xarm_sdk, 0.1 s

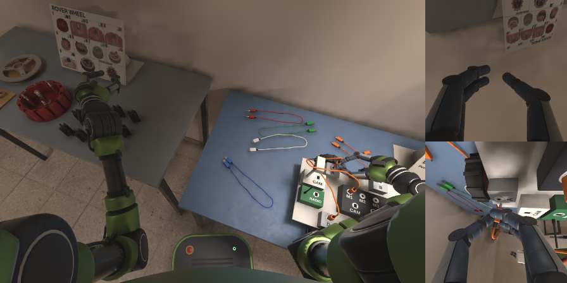R 390 -489 949, 45 56 -69, -87 46 -19, 0, tips 0 -11 145, 12 -2 142, -12 12 146. L 647 342 1155, 96 -3 -27, 14 90 40, 21, tips 0 20 145, 12 -18 146, -12 -19 147. Base. Head -1 60. Camera 99 -3 1647, 50 -1 -87, -3 -100 0
right.set_servo_cartesian([390.3, -488.9, 949.1, -164.5, 44.1, -107.1])
right.set_gripper_position(0)
right.move_thumb(0.0, -11.2, 145.3)
right.move_index(11.5, -1.7, 142.2)
right.move_middle(-11.5, 11.7, 146.4)
left.set_servo_cartesian([647.5, 341.7, 1154.7, 123.7, 61.0, 118.4])
left.set_gripper_position(143)
left.move_thumb(0.0, 19.7, 145.4)
left.move_index(11.5, -18.3, 146.4)
left.move_middle(-11.5, -18.9, 146.6)
base.move(0.0, 0.0, 0.0)
head.move(-1.5, 60.0)

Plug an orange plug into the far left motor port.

right.set_servo_cartesian([390.7, -488.5, 945.4, -164.4, 43.9, -107.2])
right.move_thumb(0.0, -3.1, 142.1)
right.move_index(11.5, -2.2, 142.3)
right.move_middle(-11.5, -4.3, 139.3)
left.set_servo_cartesian([647.4, 341.5, 1154.8, 123.7, 61.1, 118.5])
left.set_gripper_position(142)
left.move_thumb(0.0, 18.9, 145.6)
left.move_index(11.5, -17.7, 146.3)
left.move_middle(-11.5, -18.6, 146.5)
